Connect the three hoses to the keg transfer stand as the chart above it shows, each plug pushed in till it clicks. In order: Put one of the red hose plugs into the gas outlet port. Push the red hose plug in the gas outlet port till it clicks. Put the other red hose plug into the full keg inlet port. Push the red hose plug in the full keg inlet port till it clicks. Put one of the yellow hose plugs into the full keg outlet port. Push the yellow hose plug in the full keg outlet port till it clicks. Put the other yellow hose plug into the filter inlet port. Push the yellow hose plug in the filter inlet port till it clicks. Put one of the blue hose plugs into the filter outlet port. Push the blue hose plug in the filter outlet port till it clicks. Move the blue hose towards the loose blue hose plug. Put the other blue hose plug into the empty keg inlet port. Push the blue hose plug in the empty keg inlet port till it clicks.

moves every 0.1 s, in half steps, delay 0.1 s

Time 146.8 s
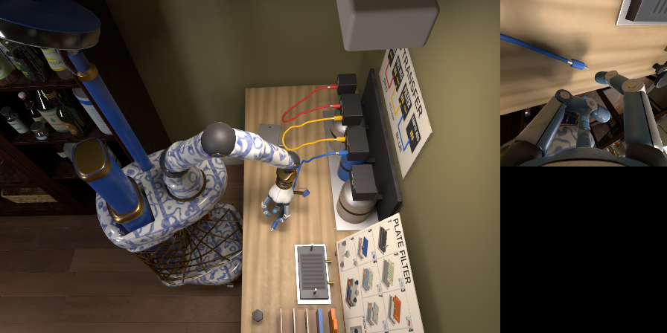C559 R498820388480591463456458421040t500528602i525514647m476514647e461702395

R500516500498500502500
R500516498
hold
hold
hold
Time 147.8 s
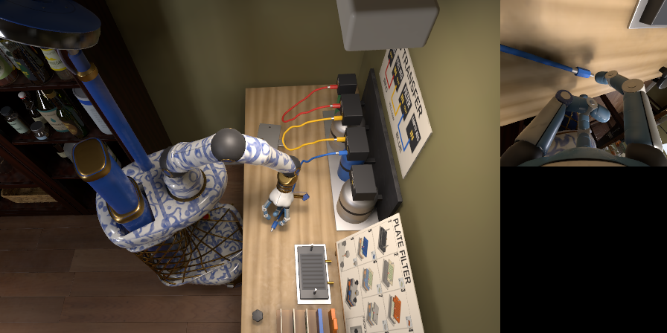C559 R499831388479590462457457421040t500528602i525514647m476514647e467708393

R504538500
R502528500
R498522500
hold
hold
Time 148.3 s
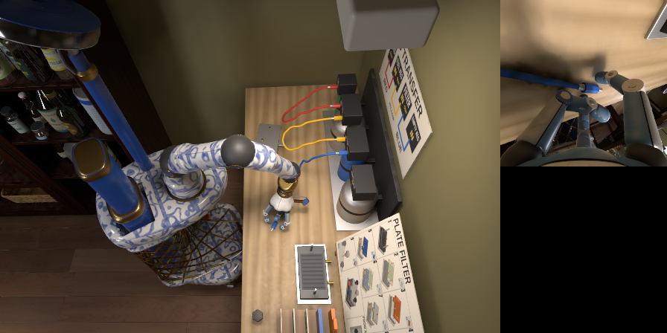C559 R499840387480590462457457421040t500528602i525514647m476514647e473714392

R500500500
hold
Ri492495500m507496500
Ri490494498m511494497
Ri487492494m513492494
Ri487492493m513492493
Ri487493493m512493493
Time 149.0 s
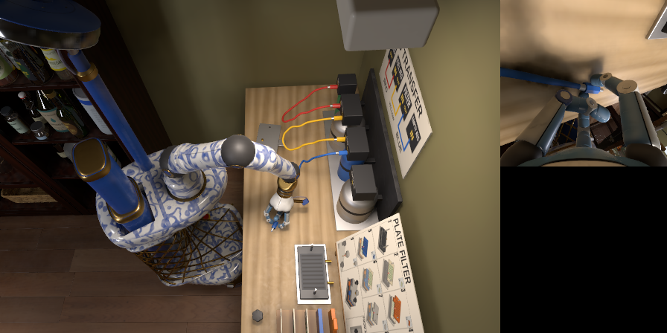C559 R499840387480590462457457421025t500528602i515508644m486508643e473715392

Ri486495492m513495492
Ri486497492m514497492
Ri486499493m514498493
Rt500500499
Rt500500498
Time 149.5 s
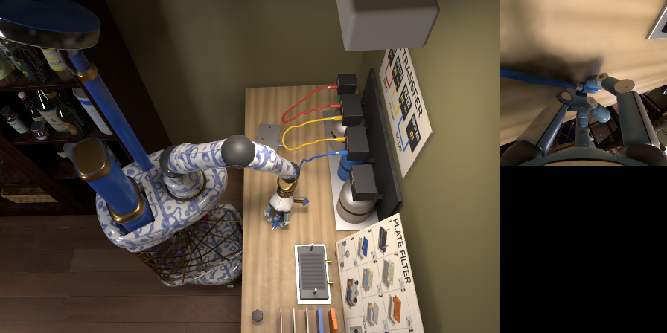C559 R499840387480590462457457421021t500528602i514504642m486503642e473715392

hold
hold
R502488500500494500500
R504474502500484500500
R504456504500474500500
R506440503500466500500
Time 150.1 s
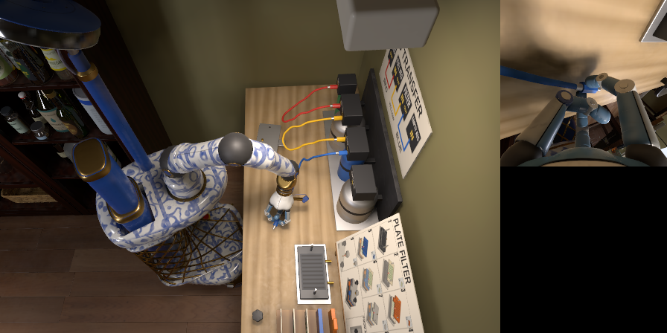C559 R500836388483590460463457418021t500528600i514504642m486503642e472712392

R510422503500456500500
R512408501500450500500
R510396501500454502500
R510394501500458502500
R514410503500452500500
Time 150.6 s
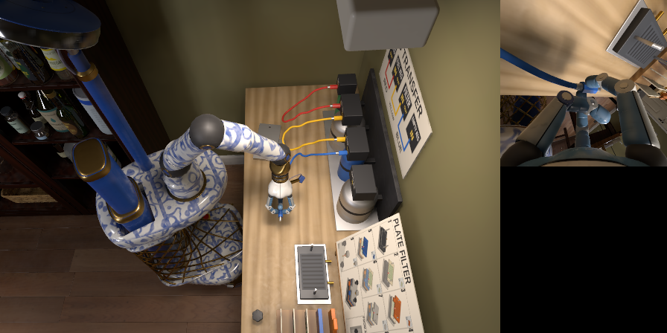C559 R503812388501590457500457410021t500528600i514504642m486503642e454697397

R518432504502444500500
R525452508502440502500
R529464511502438502500
R542468518502436502500
R555468525500434502500
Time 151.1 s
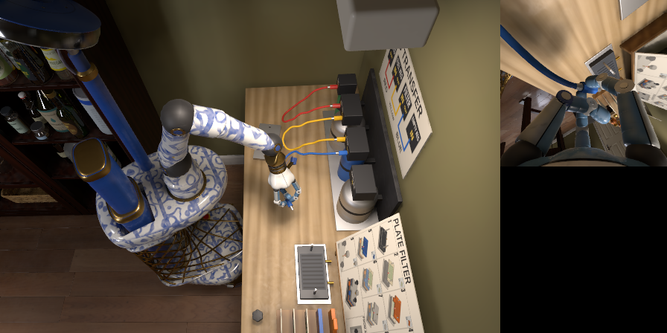C559 R511797391522591465547458422021t500528600i513504642m486503642e436687404

R565470530500434502500
R569472531502434502500e510512459
R569476525502434502500
R568482518502434500500
R568486514502438500500
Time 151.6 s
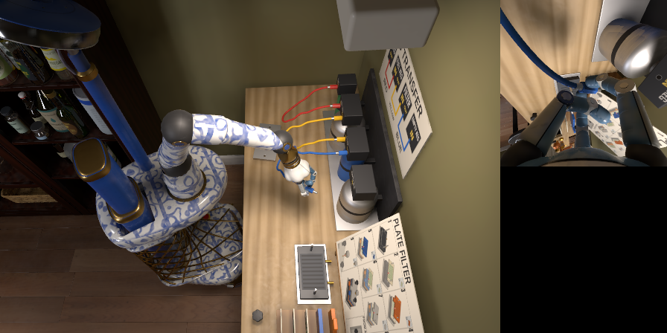C559 R529789399536592484584460464021t500528600i513504642m486503642e437689396

R567490510502446500500
R567494506500460500500
R564496502500474500500
R554498501500486500500
R540500498500494498500
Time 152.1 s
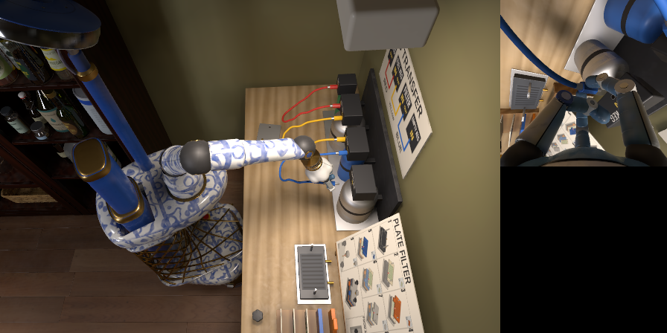C559 R547787401538592499592462498021t500528600i513504642m486503642e448701380

R522500500500498498500
hold
hold
hold
hold
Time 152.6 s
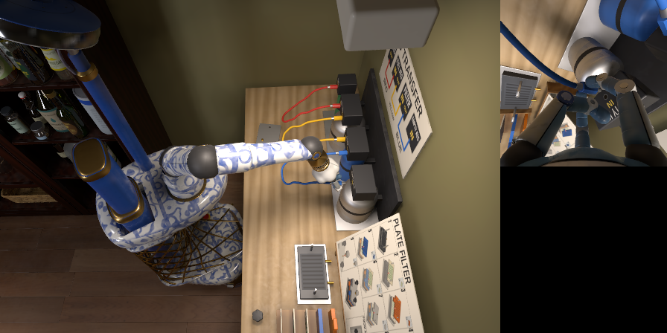C559 R551787401539592500592461500021t500528600i513504642m486503642e452704378

hold
R505494493500496498500
R511490489500494496500
R513490489502494496500
R515492492502496496500
R516496496
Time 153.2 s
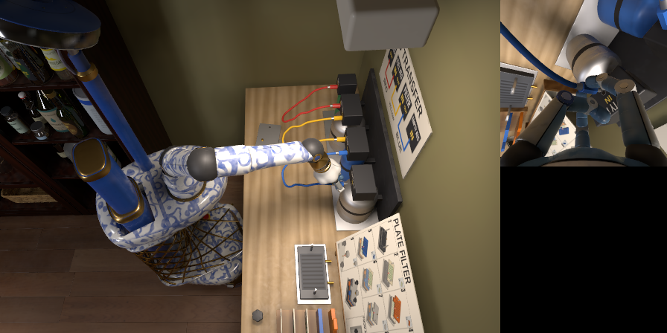C559 R553786400541591501591459503021t500528600i513504642m486503642e452705376

R514500501
R514502501
R516500498
R516500498
R516500500
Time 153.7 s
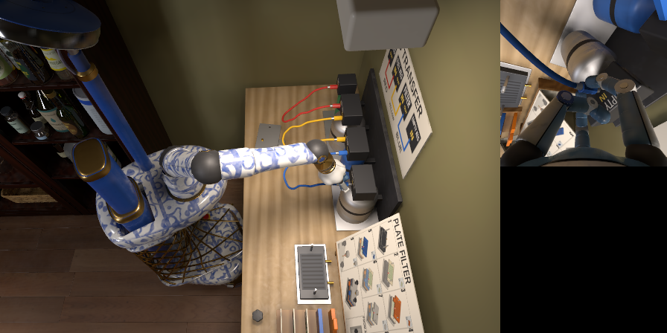C559 R557785399541591502591459503021t500528600i514504642m486503641e455707376

hold
R506500499
hold
hold
hold
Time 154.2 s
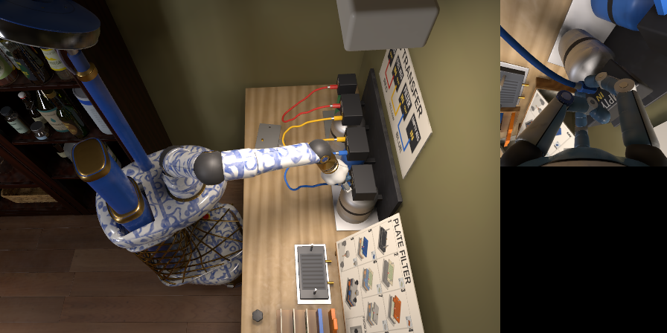C559 R558786399541591502591459503021t500528600i514502642m487501641e456709376

hold
Rt500499499i504503499m495503499
Ri505505499m495505499
Ri505506499m495506499
Ri505505499m495506499
Rt500501501i506505503m494506504
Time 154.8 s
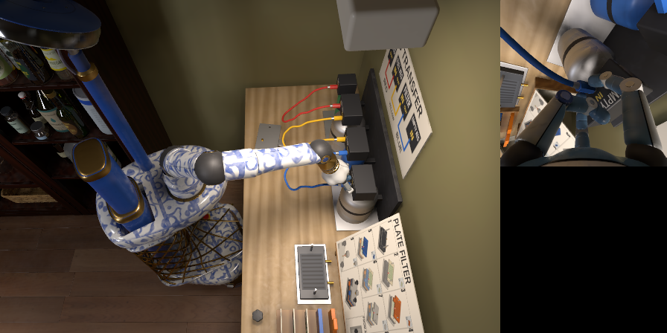C559 R559786399542591502591458503028t500527599i519507640m482506639e457709376

Rt500501502i501503504m499503504
Rt500501502i497501502m503501502
Rt500500502i497500502m503500502
Rt500500501i499500502m501501502
Ri500501503m500501503
Ri500501502m499501502
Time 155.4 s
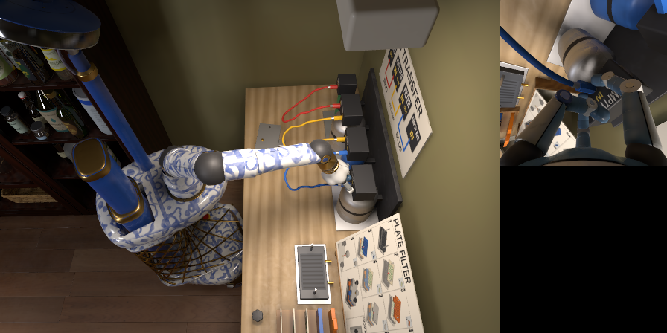C559 R559786399542591502591458503032t500528602i520511645m481511645e457709376

Rm499501502
R498500500
R488500501498502500500
R476500500498506500500
R472502501500506500500m501500500
R474502503500506500500
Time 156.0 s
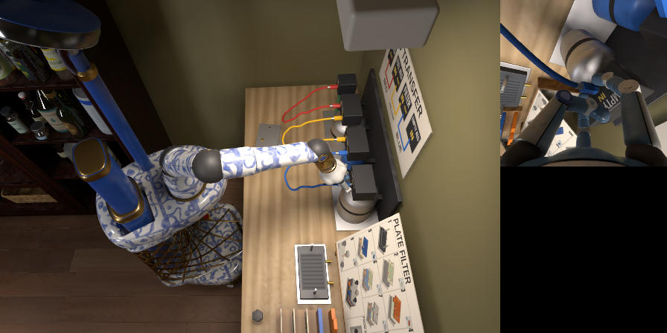C559 R556786399542591500591458502034t500528602i520511646m480512647e455707377

R484502502
R494500501
hold
hold
Ri494496501m506496501
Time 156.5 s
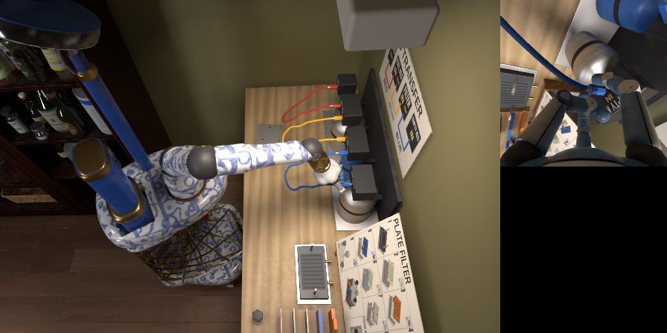C559 R553786399542591499591458499033t500528602i520511646m480511647e452704378

Ri487492493m513492493
Ri487492493m513492493
Ri487493493m513493493
Ri487494492m513494492
hold
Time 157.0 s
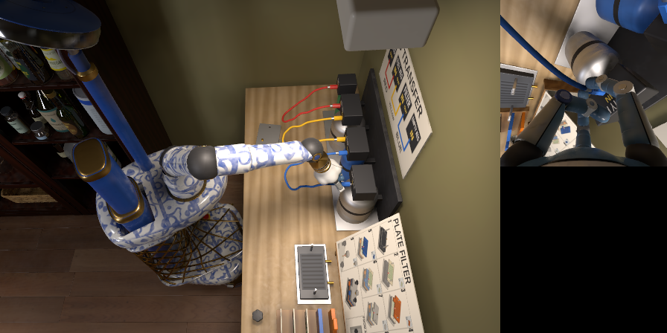C559 R553786399542591499591458499019t500528602i511505643m489505643e452704378

hold
hold
Rm513497493
Rt500500498i488497493
hold
hold
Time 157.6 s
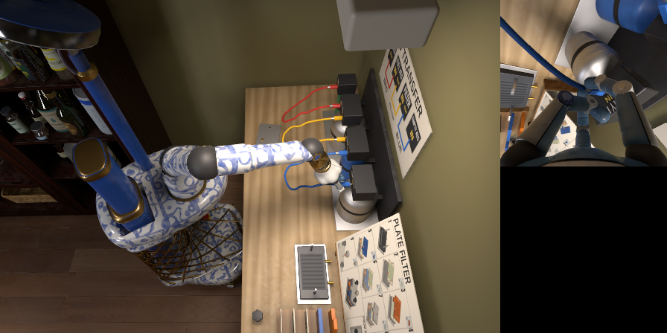C559 R553786399542591499591458499018t500528601i510504642m489504643e452704378

R506500499
R516500500
R520500500
R522498500
R524498500t500500501i488503495m512503495
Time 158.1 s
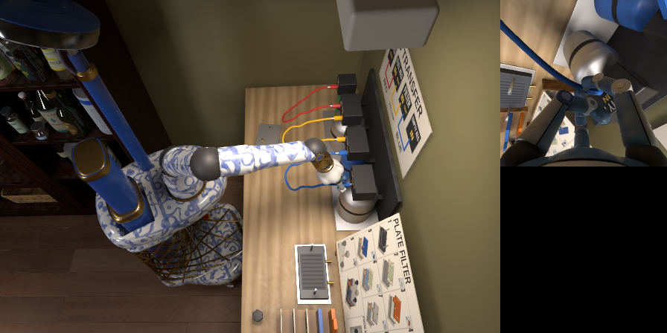C559 R555786399541591499591459499017t500528600i511498640m490498641e454706377

R526500501t500500502i489505496m512505496
R530500501t500500501i489507497m511507497
R528500501t500499498i490507498m511507498
R524502502i488507497m513507497
R518502502m513509498
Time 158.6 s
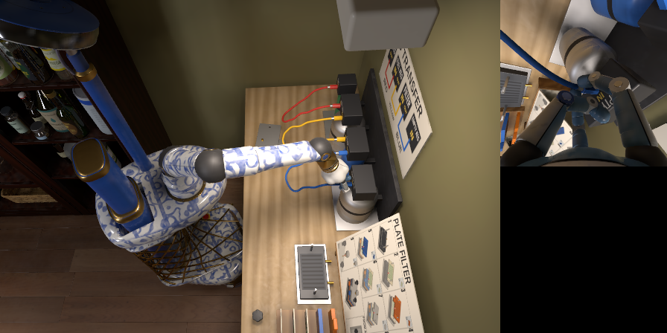C559 R559786399541591499591459499020t500528600i510492637m489491638e458708377

R506500501e497494506
R494500501
R484502502
R482502502
R488502503t500501502i487502495m513502495
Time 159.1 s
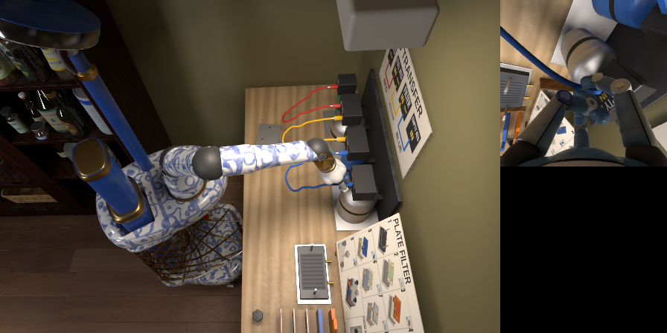C559 R556786399542591499591458499016t500527599i510499641m490499641e455706378

Ri487498493m514498493
Ri487496492m514496492
Rt500500498
hold
Ri506503499m495503499
Rm494504499
Ri506504499m494504499
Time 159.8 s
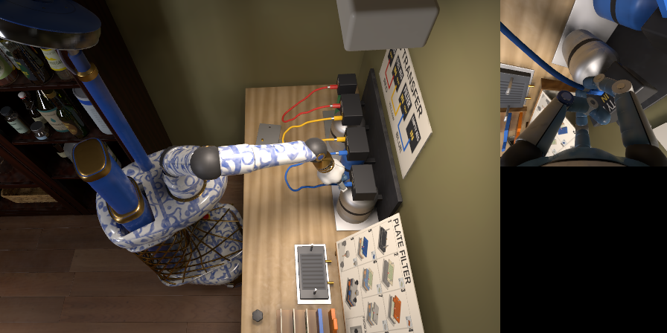C559 R556786399542591499591458499018t500528599i511502641m489502642e454706378

Rt500500501i506504499m494504499
Rt500500502i509508503m491507502
Rt500500502i509508505m491508505
Rt500500502i504505504m495506504
Rt500500502i502503503m498504503
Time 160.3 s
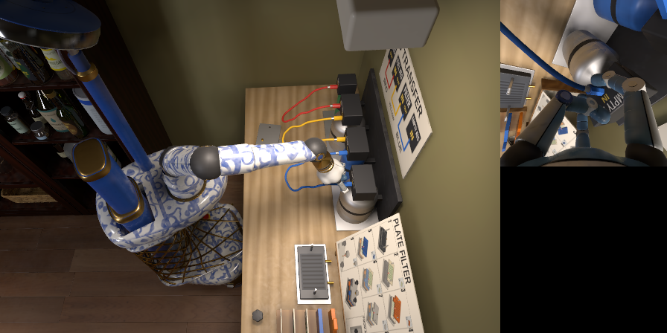C559 R555786399542591499591458499038t500528601i523512644m476511644e454705378

Ri501502502m499502502
Rm500501502
Ri500501501
hold
hold
R494482501
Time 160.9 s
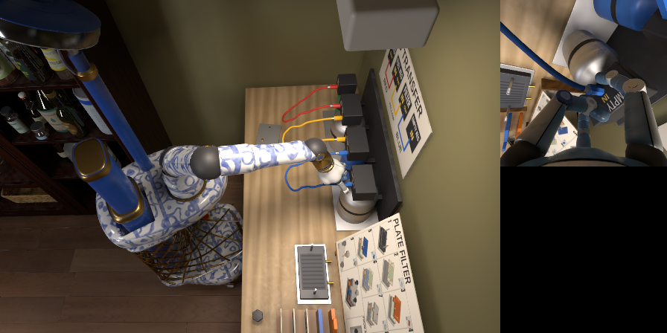C559 R555786399542591499591458499040t500528603i525514646m475514647e454705378

R488464503
R478442502
R466428499e455478494
R445426497e440480482
R429436497e428480479
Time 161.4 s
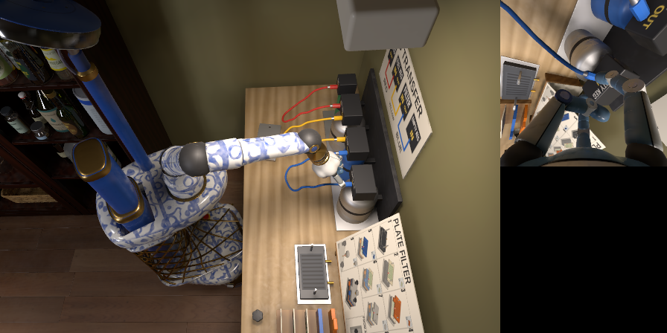C559 R547771399542591499591458499040t500528603i525514646m476514647e443700377

R426446499e428484479
R432454499e437496472
R448466499e455506470
R464478499e470506481
R482490502
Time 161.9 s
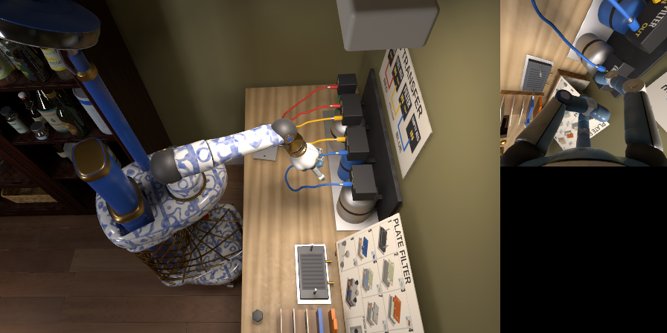C559 R532760399543591499591457499040t500528603i524514646m476514647e430698372

R494496501
hold
hold
hold
hold
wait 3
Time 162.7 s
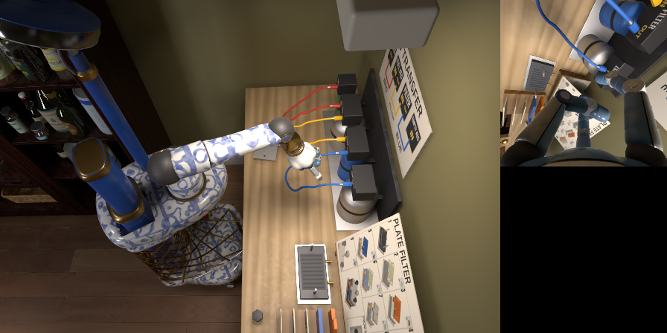C559 R531759399542591499591458499040t500528603i524514646m476514647e428698371

hold
hold
hold
hold
hold
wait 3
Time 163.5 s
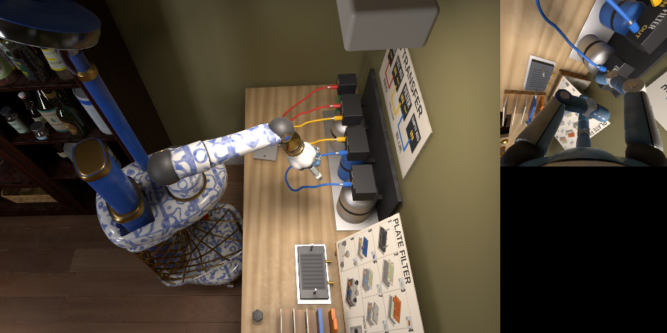C559 R531759399542591499591458499040t500528603i524514646m476514647e428698371

done
